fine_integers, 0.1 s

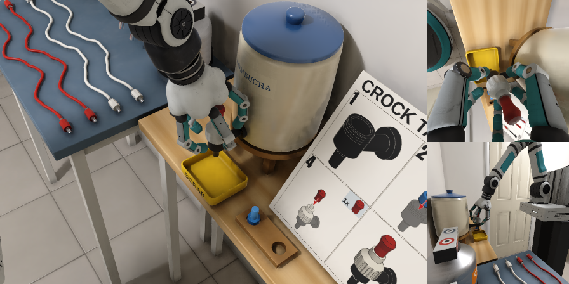R 527 71 130, 33 -5 -94, 64 -72 27, 60, tips 0 -38 146, 37 -12 147, 23 31 147, -22 31 146, -36 -12 147. Camera 297 -422 701, 28 61 -74, 92 -39 3
52700,7078,12972,27273,10884,4414,6049,0,-3836,14648,3654,-1158,14692,2283,3072,14703,-2231,3088,14646,-3600,-1162,14654

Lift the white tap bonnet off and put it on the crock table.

52748,7169,13050,29541,5021,4978,6084,0,-3878,14623,3643,-1148,14697,2276,3061,14708,-2225,3088,14616,-3568,-1184,14681
